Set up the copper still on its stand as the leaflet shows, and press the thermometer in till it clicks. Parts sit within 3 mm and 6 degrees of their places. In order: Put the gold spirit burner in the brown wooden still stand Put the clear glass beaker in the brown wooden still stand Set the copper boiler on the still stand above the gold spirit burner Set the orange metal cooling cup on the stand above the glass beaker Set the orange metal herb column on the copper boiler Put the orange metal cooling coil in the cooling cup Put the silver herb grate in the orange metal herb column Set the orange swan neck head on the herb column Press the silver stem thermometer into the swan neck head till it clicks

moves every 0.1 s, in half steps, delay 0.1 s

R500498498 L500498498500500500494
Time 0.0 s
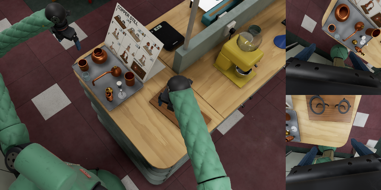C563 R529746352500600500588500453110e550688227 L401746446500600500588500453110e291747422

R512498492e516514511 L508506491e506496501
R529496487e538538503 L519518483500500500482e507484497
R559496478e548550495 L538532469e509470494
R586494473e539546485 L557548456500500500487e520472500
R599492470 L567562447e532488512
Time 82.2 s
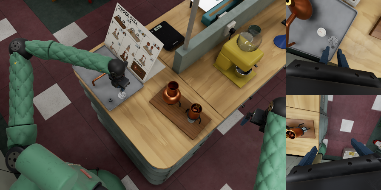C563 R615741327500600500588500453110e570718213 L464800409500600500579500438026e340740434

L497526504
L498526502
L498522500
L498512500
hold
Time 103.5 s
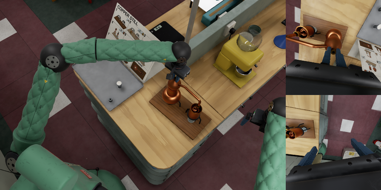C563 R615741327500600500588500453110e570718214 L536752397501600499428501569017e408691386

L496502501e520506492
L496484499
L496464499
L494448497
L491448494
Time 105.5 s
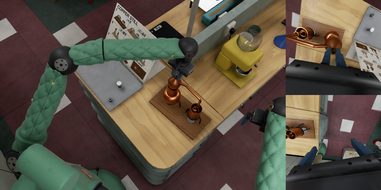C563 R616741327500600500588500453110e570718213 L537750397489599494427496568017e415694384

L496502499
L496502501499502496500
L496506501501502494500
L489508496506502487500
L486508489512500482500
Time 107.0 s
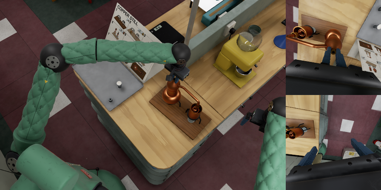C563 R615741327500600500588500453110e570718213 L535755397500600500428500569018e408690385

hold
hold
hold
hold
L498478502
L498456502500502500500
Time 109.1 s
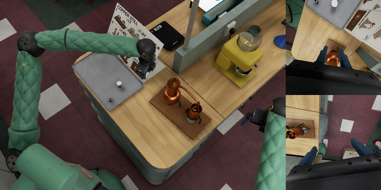C563 R615741327500600500588500453110e570718213 L499763410501600500556499583038e372704413

L439542519500564502500e460554541
L438540517500564500500e458554539
L436540515498564500504e455554536
L438540515498562500500e457552533
L437546519500564500500
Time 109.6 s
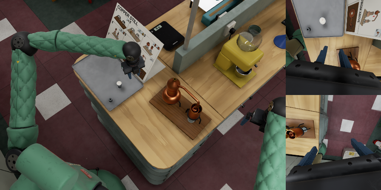C563 R615741327500600500588500453110e570718213 L482775415500600500594500535038e357717424

L439544519500562500500
L437542521500562502500
L435542522500564502500e453552522
L437544523500562500504e452548517
L448554519500552500500e463548515
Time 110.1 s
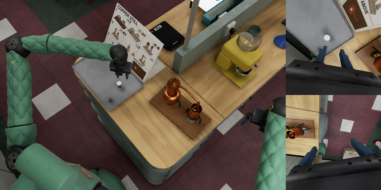C563 R615741327500600500588500453110e570718213 L466788421500600500597500476046e341731431

L463564513500538500500
L480560507500522500500
L494548501
L498526500
L496510499
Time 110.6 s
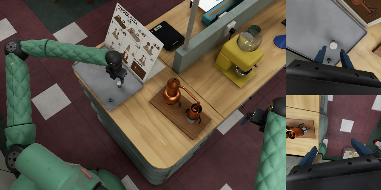C563 R615741327500600500588500453110e570718213 L459803424500600500588500453046e333742434

L496500499
hold
hold
L498498500
hold
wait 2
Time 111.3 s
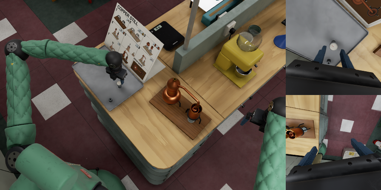C563 R615741327500600500588500453110e570718213 L459804424500600500588500453046e333743434

L498498498
hold
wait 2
L498514498
L498530498
L498538500e513516506
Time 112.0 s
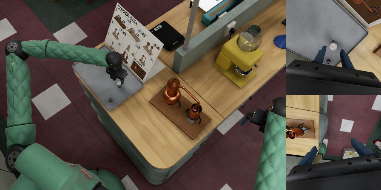C563 R615741327500600500588500453110e570718213 L460805423500600500588500453046e333744435

L496536501
L496532501
L498528502
L498514500
hold
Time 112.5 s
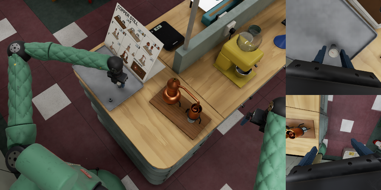C563 R615741327500600500588500453110e570718213 L459815424500600500588500453046e334748436

hold
hold
L498498500500500500473
hold
hold
hold
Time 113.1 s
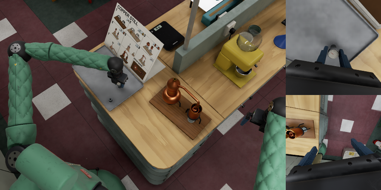C563 R615741327500600500588500453110e570718213 L459816424500600500588500453031e334748436

hold
hold
L496478497
L496460497
L496454497
L496462497
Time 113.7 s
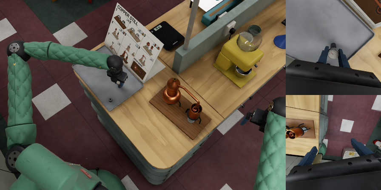C563 R615741327500600500588500453110e570718213 L459811424500600500588500453031e333746436

L496476497
hold
hold
hold
L500478498500498500500e513488498
L505456497500492500500e517476495
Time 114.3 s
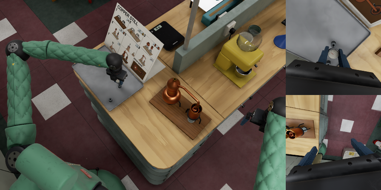C563 R615741327500600500588500453110e570718213 L459807423500600500588500453031e333745435

L514438492502476500500e526468493
L523432488500458500500e534462490
L528440489500448500500e541460489
L533454488500442500500e545464490
L533460486500438498500e545464488
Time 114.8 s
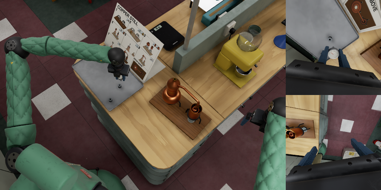C563 R615741327500600500588500453110e570718213 L465792421499600500598501480031e338734432

L535460484500438498500e547464486
L535460484500438498500e550464485
L537460485500436500500e552462483
L535460488500438500500e550464483
L535458488500438500500e548464481
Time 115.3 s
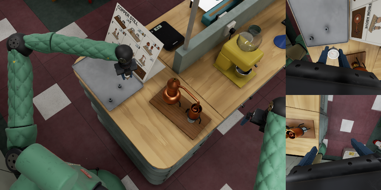C563 R615741327500600500588500453110e570718213 L475782418500600500592500539031e348723427

L533458488500440498500e547464478
L533456488500438498500e548462474
L535456486500436500500e552462473
L535460486500438500500e552464473
L535462486500438500500e550464471
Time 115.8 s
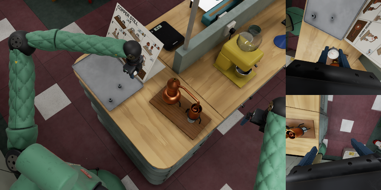C563 R615741327500600500588500453110e570718213 L486771415500600499554501584031e358711420

L533464486500438498500e548466470
L531462485502438498500e549466468
L530460483502438500500e549466464
L532458484500438500500e552466463
L532460484500438500500e550468462
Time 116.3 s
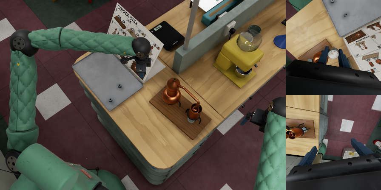C563 R615741327500600500588500453110e570718213 L496761411500600500497500600031e368699410

L532460484500438498500e552470461
L535462486500438498500e554472459
L535462488500438500500e556476460
L535462488500438500500e559476458
L535462488500438498500e557478456
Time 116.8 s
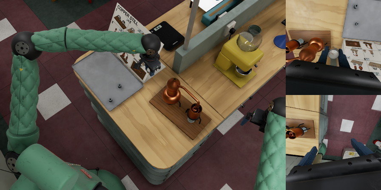C563 R615741327500600500588500453110e570718213 L506751407500600500441500580031e378689398

L533460486500438498500
L534460484500438500500
L534460484500438500500
L535462486500438500500
L535462486500438500500e564490451
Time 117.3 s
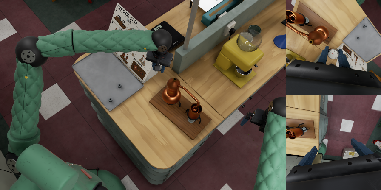C563 R615741327500600500588500453110e570718213 L516741404500600500405500533031e389681385

L535460486502436500500e567492447
L534460484502440500500e564496451
L531460485500438498500e560510471
L531460487500438498500e557520486
L531466487500438500500e558526495
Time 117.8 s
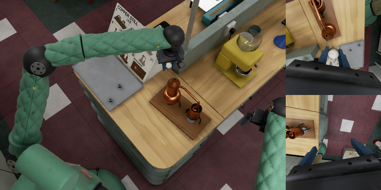C563 R615741327500600500588500453110e570718213 L527731400500600500404500474031e401677372

L531476487500440500500e558526495
L527502489500450500500e552526495
L518530491500464500500e541530512
L507552495500482500500e525534531
L498560500500494498500
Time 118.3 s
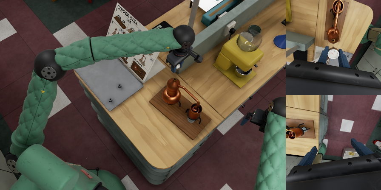C563 R615741327500600500588500453110e570718213 L535730397500600501428500431031e410681370

L496546501
L496530497
L499514496
L498504498
hold
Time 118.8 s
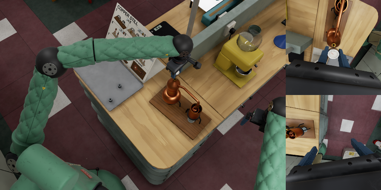C563 R615741327500600500588500453110e570718213 L535741396500600501430501429031e409683374

hold
hold
hold
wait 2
L494496499
hold
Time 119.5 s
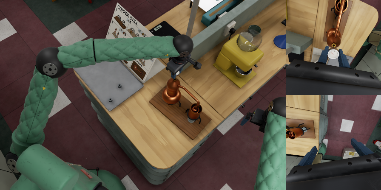C563 R615741327500600500588500453110e570718213 L535741396500600501430501429031e409683374

hold
hold
L496508497
L496518497
L496520499
L496514499498500500500
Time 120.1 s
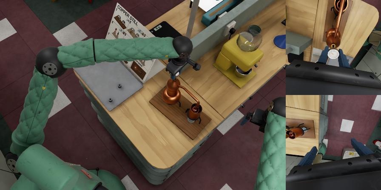C563 R615741327500600500588500453110e570718213 L535744396500600501430501429031e409683375

L496512497
L496512497500500500500
L496506497
hold
hold
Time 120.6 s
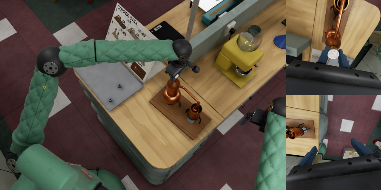C563 R615741327500600500588500453110e570718213 L535748396500600500430500429031e409684376

L496498499
hold
hold
L498506498
L498516498
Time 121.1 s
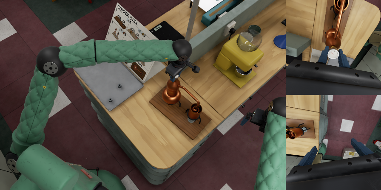C563 R615741327500600500588500453110e570718213 L535748396500600500430500429031e409684376

L498520498
L496518497
L496518497
L496522497
L496522497
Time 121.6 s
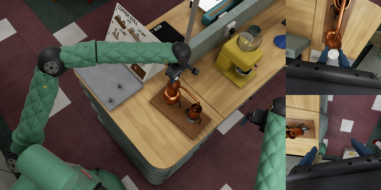C563 R615741327500600500588500453110e570718213 L535753396500600501430501429031e409685377

L496520497
hold
hold
hold
L496506497
L496502497
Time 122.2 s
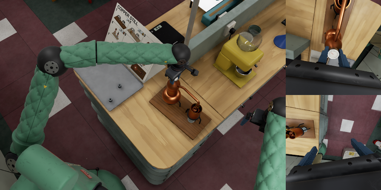C563 R615741327500600500588500453110e570718214 L535754396500600501430501429031e409685378

L496496497
L496492497
L496490497
hold
hold
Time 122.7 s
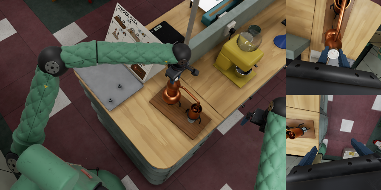C563 R615741327500600500588500453110e570718213 L535754396500600500430500429031e409685377

hold
L496500499
L498504500
hold
hold
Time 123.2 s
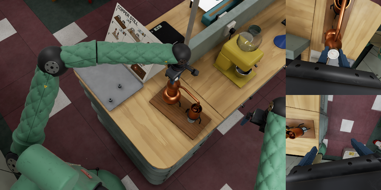C563 R615741327500600500588500453110e570718213 L535754396500600500430500429031e409685378

L496500497500500500515
L496500497500500500512
hold
hold
hold
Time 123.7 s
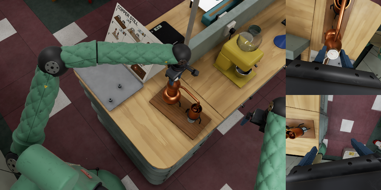C563 R615741327500600500588500453110e570718213 L535755396500600500430500429043e409685377

hold
L496478499
L496456499500500500505
L495434495
L488424488500500500528
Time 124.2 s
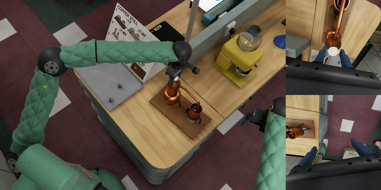C563 R615741327500600500588500453110e570718213 L535749396500600500430500429043e409685377

L467426469
L446438451500500500529e468468476
L434454441e456464474
L436470441500500500519
L448482454
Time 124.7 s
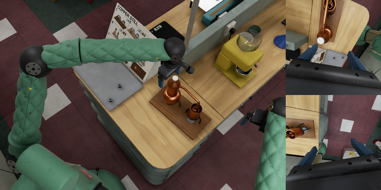C563 R615740327500600500588500453110e570718213 L524733385500600500430501429107e398675370

L465488469
L483494485
L493496495
hold
hold
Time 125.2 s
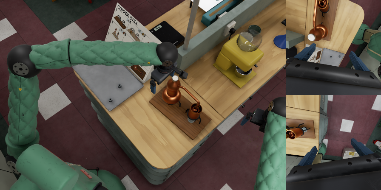C563 R616741327500600500588500453110e570718214 L518731379500600500430500429110e391671368

hold
hold
hold
hold
hold
